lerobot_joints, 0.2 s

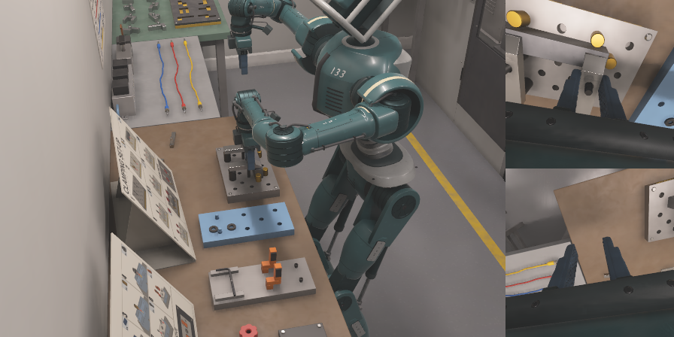R joints 113 92 -86 135 -71 109 -125, 267 -348 226, 0 0 -100, 15 99 0, 35. L joints 90 12 -97 107 88 -84 87, 355 -22 80, 0 0 -100, 13 99 0, 25. Torso joints 429. Base. Camera 776 1389 1108, -24 -78 -58, -95 31 -3
{"right_j1.pos": 113.5, "right_j2.pos": 91.5, "right_j3.pos": -86.5, "right_j4.pos": 134.9, "right_j5.pos": -70.5, "right_j6.pos": 109.3, "right_j7.pos": -124.8, "right_grip.pos": 32, "left_j1.pos": 90.3, "left_j2.pos": 12.4, "left_j3.pos": -96.8, "left_j4.pos": 106.8, "left_j5.pos": 88.1, "left_j6.pos": -83.6, "left_j7.pos": 87.1, "left_grip.pos": 23, "t1.pos": 428.8, "forward.pos": 0.0, "left.pos": 0.0, "turn_left.pos": 0.0}

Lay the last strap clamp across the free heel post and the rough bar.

{"right_j1.pos": 113.6, "right_j2.pos": 91.4, "right_j3.pos": -86.4, "right_j4.pos": 134.8, "right_j5.pos": -70.5, "right_j6.pos": 109.4, "right_j7.pos": -124.8, "right_grip.pos": 32, "left_j1.pos": 89.8, "left_j2.pos": 12.4, "left_j3.pos": -97.2, "left_j4.pos": 106.7, "left_j5.pos": 87.6, "left_j6.pos": -83.2, "left_j7.pos": 87.1, "left_grip.pos": 13, "t1.pos": 428.8, "forward.pos": 0.0, "left.pos": 0.0, "turn_left.pos": 0.0}
